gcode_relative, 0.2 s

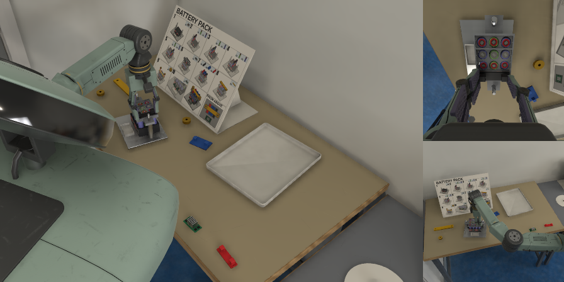R 788 244 104, -1 -2 -100, 73 -68 1, 55. Base. Camera -119 -362 925, 69 29 -67, 39 -92 0

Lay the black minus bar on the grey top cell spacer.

G91 G1 X0.3 Y-0.4 Z-1.1 A0.3 B-0.2 C0.1 S45.5
